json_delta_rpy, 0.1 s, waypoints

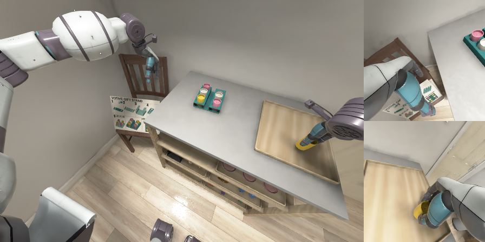R 646 -381 917, 0 0 -100, 68 -73 0, 36, tips 21 30 153, 30 86 155, 6 85 154. L 735 422 967, -37 -12 -92, -92 -12 38, 68, tips 22 2 154, 22 -118 154, 9 -54 93. Base. Head 22 52. Camera 209 28 1374, 57 23 -79, 38 -93 0

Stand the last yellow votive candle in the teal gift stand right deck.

{"right": {"position": {"x": 4.4, "y": 5.0, "z": 44.0}, "rotation": {"roll": 0.1, "pitch": -0.2, "yaw": 0.8}, "grip": 0.17, "thumb": {"thumb_x": 1.2, "thumb_y": 13.5, "thumb_z": -2.9}, "index": {"index_x": -0.4, "index_y": -9.9, "index_z": -2.1}, "middle": {"middle_x": 0.2, "middle_y": -2.9, "middle_z": -0.7}}, "left": {"position": {"x": -0.5, "y": 0.0, "z": 0.2}, "thumb": {"thumb_x": 0.1, "thumb_y": -0.1, "thumb_z": 0.0}, "index": {"index_x": 0.2, "index_y": 0.1, "index_z": 0.0}, "middle": {"middle_x": 0.0, "middle_y": 0.0, "middle_z": 0.1}}, "base": {"forward": 0.0, "left": 0.1, "turn_left": 0.0}, "head": {"pan": -0.1, "tilt": -0.1}}
